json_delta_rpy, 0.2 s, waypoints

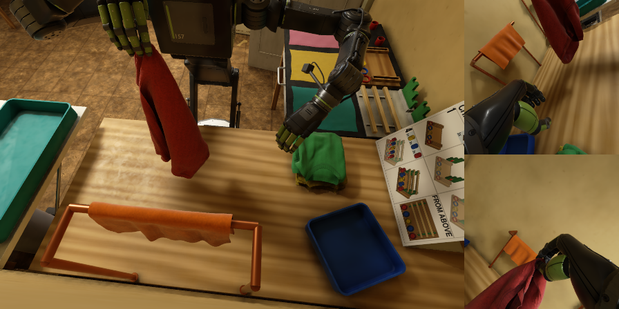R 480 18 529, 53 20 -82, 77 29 57, 0, tips 16 47 121, 21 59 126, 4 54 124, -12 51 121, -28 53 109. L 452 358 232, 9 -10 -99, -65 74 -13, 35, tips 15 -22 124, 21 -72 125, 4 -72 125, -13 -72 122, -28 -75 109. Base. Camera 872 235 812, -51 -6 -86, -12 99 0

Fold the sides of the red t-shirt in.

{"right": {"position": {"x": 0.0, "y": -0.1, "z": 0.0}, "thumb": {"thumb_x": 2.6, "thumb_y": 19.4, "thumb_z": -10.1}, "index": {"index_x": -1.4, "index_y": -19.3, "index_z": -8.0}, "middle": {"middle_x": 0.0, "middle_y": -5.8, "middle_z": -2.9}, "ring": {"ring_x": 0.0, "ring_y": -0.1, "ring_z": 0.0}, "little": {"little_x": 0.2, "little_y": 0.7, "little_z": 0.0}}, "left": {"position": {"x": 0.0, "y": 0.0, "z": 0.1}, "thumb": {"thumb_x": 0.1, "thumb_y": 0.2, "thumb_z": 0.0}, "index": {"index_x": 0.0, "index_y": -0.1, "index_z": 0.0}, "middle": {"middle_x": 0.1, "middle_y": 0.8, "middle_z": -0.1}, "little": {"little_x": 0.1, "little_y": -0.2, "little_z": 0.0}}, "base": {"forward": 0.0, "left": 0.1, "turn_left": 0.0}}
